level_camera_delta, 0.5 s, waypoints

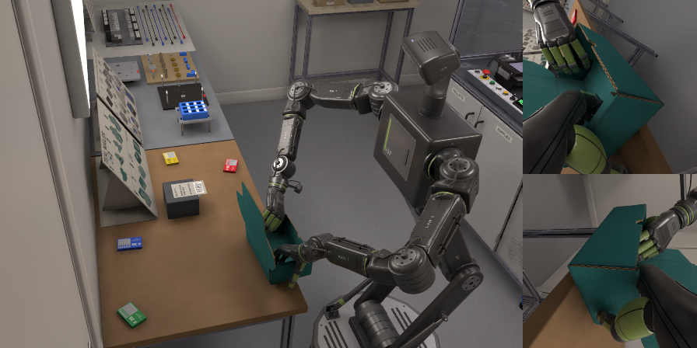R 45 1245 1365, -64 70 -30, 39 -4 -92, 3, tips 19 39 123, 29 56 124, 5 58 123, -12 58 121, -27 59 109. L 121 1257 1175, -34 92 -17, 35 -4 -94, 80, tips 15 1 125, 21 -94 125, 4 -94 125, -12 -94 122, -27 -95 107. Base. Camera 1278, 2 60 80, 100 -4 0

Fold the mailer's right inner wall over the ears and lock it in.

R501515501512512502497t498534481i491481490m500493496r500496498l502499500 L503493501495498497492t500493501i501503501m500502500r500501500l500501500
